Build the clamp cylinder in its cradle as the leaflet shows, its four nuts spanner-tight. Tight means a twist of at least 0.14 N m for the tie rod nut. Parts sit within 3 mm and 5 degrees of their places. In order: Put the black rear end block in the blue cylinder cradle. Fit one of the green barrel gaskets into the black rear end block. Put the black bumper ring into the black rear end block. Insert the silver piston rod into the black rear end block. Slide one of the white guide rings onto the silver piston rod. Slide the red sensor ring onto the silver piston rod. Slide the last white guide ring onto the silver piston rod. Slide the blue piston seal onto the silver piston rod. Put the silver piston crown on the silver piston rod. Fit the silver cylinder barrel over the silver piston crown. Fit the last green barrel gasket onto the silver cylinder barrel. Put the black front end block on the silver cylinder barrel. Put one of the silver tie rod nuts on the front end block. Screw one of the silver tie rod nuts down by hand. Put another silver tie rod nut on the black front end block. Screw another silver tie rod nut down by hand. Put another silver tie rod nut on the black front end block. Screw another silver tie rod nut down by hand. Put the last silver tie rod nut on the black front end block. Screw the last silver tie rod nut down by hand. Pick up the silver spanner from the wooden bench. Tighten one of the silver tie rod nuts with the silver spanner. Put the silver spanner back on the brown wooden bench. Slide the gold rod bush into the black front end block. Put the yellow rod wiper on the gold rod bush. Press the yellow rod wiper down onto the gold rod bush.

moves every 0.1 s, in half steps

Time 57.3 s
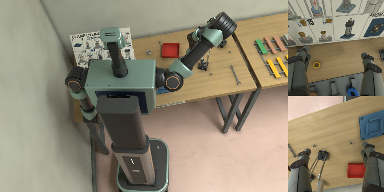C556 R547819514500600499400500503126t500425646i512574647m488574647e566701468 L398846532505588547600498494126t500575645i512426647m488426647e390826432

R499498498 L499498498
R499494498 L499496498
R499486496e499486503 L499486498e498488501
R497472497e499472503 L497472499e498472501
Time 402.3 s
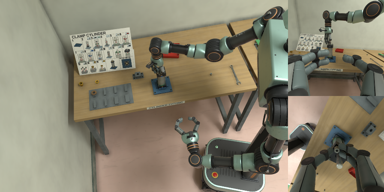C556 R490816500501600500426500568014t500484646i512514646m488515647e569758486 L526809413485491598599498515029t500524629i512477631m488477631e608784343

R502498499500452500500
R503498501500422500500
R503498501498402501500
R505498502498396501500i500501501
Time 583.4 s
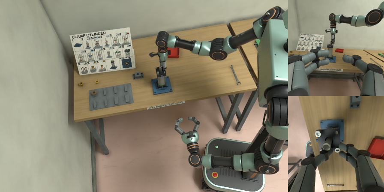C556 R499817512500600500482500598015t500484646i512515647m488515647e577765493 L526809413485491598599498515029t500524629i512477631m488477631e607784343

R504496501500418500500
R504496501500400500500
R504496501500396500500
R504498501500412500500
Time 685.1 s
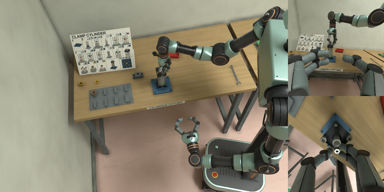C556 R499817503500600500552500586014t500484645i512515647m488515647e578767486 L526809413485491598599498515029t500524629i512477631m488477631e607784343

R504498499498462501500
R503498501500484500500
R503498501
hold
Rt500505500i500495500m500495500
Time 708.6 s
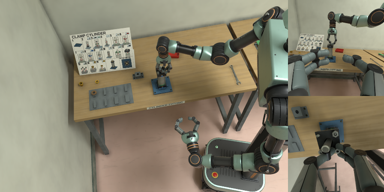C556 R500817505500600501599500510003t500490645i512508646m488511646e578767487 L526809413485491598599498515029t500524629i512477631m488477631e608784343

Rt500498500i500502500m500502500
Rt500497500i500503500m500503500
Rt500496500i500504499m500504500
Rt500497500
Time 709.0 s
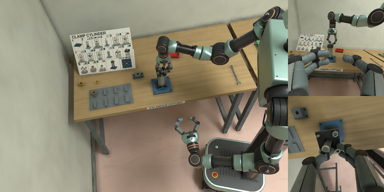C556 R500817505500600501600500510010t500486645i512511646m488514647e578767487 L526809413485491598599498515029t500524629i512477631m488477631e608784343

Ri500503500
Rm500499500
R503498497500492500500m500499500
R503498497500478500500
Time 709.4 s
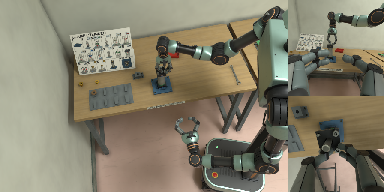C556 R500817504500600501599500514012t500485645i512513646m488515647e578767487 L526809413485491598599498515029t500524629i512477631m488477631e608784343

R504498499500452500500i500501500
R504500499500420500500
R504500499500402500500
R504498499500396500500i500502500
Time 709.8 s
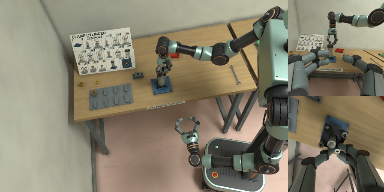C556 R499817504500600501575500566012t500485645i512514646m488515647e578767486 L526809413485491598599498515029t500524629i512477631m488477631e607784343

R504498499498408501500t500499500
R504498499498436501500
R504498499500462500500
R502498499501484502500
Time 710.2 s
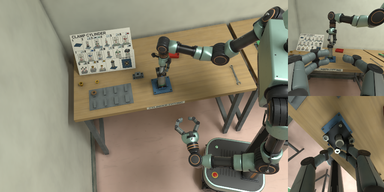C556 R499817503500600500543500590014t500484645i512515646m488515647e578767486 L526809413485491598599498515029t500524629i512477631m488477631e607784343

R502498499
R503498501500500500500
hold
hold
Rt500504500i500496500m500495500
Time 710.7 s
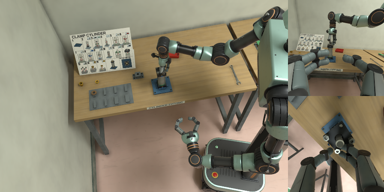C556 R499817503499600500541500591014t500484645i512515646m488515647e578767486 L526809413485491598599498515029t500524629i512477631m488477631e607784343

hold
Rt500504500i500496500m500495500
Rt500504500i500495500m500499499
Rt500502500i500495500
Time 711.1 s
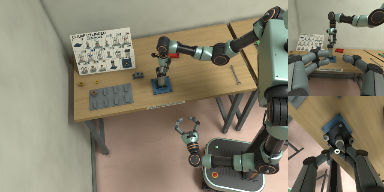C556 R499817503499600500541500591006t500488645i512511646m488512647e578767486 L526809413485491598599498515029t500524629i512477631m488477631e607784343

Rt500499500i500495500
R502498499500508500500i500495500
R502498499500524500500t500503499i500499499m500498499
R502498499500550500500t500507498i500497498m500496499
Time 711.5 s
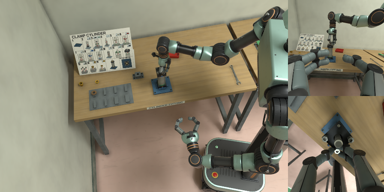C556 R499817503499600500552500585005t500488645i512507647m488512646e578767486 L526809413485491598599498515029t500524629i512477631m488477631e607784343

R500498500500578500500t500506498i500498498
R501496502500596500500t500505498i500497499m500495499
R503496501500604500500t500505498i500496498m500494498
R503498501500590500500t500506498
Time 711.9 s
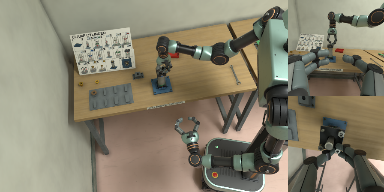C556 R499817504500600500594500533003t500490645i512507646m488511647e578767487 L526809413485491598599498515029t500524629i512477631m488477631e608784343

R502498499500564500500t500507497i500495498m500493497
R504496499500538500500t500503499i500498499m500497499
Rt500499500i500501500m500501500
Rt500498500i500502500m500502500
